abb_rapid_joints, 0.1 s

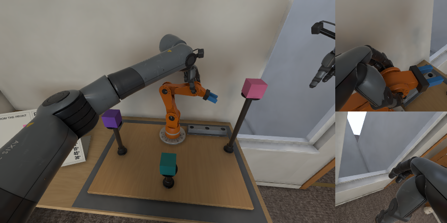R joints 126 93 -116 69 -94 77 -128, 598 -522 424, 7 4 -100, 58 -81 0, 80, tips 16 -2 124, 28 94 125, 6 95 125, -13 40 67. L joints 91 24 -60 64 75 -64 47, 707 -114 341, -11 -31 -94, -95 32 0, 50, tips 15 -12 124, 26 -79 125, 6 -79 125, -13 -40 61. Torso joints 666. Base. Head 1 36. Camera 139 4 618, 81 1 -59, 1 -100 0
T_ROB_R: MoveAbsJ [126.0,92.7,-115.5,68.8,-93.7,76.5,-128.3], vmax, fine, tool0;
T_ROB_R: g_MoveTo 79.8;
T_ROB_R: Set_thumb [16.4,-1.5,123.8];
T_ROB_R: Set_index [27.9,94.5,124.7];
T_ROB_R: Set_middle [5.6,95.1,124.5];
T_ROB_R: Set_ring [-13.1,40.1,67.2];
T_ROB_L: MoveAbsJ [90.6,24.3,-59.5,64.4,75.1,-64.0,47.0], vmax, fine, tool0;
T_ROB_L: g_MoveTo 49.8;
T_ROB_L: Set_thumb [15.3,-12.5,123.7];
T_ROB_L: Set_index [26.4,-78.8,125.0];
T_ROB_L: Set_middle [5.6,-78.8,125.0];
T_ROB_L: Set_ring [-13.2,-40.1,61.3];
Set_torso [666.1];
Set_base [0.0,0.0,0.0];
Set_head [0.6,36.3];

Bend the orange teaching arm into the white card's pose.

T_ROB_R: MoveAbsJ [126.1,93.5,-115.5,69.0,-93.8,76.4,-128.7], vmax, fine, tool0;
T_ROB_R: Set_thumb [16.5,-1.5,123.8];
T_ROB_R: Set_index [28.4,94.6,124.7];
T_ROB_R: Set_middle [5.6,95.3,124.5];
T_ROB_R: Set_ring [-13.1,40.6,67.0];
T_ROB_L: MoveAbsJ [89.7,24.4,-55.7,64.9,77.8,-62.2,47.9], vmax, fine, tool0;
T_ROB_L: g_MoveTo 34.0;
T_ROB_L: Set_thumb [20.3,-45.5,115.7];
T_ROB_L: Set_index [25.6,-64.2,122.7];
T_ROB_L: Set_middle [5.6,-59.7,119.7];
T_ROB_L: Set_ring [-13.2,-40.2,59.2];
Set_head [0.7,36.2];
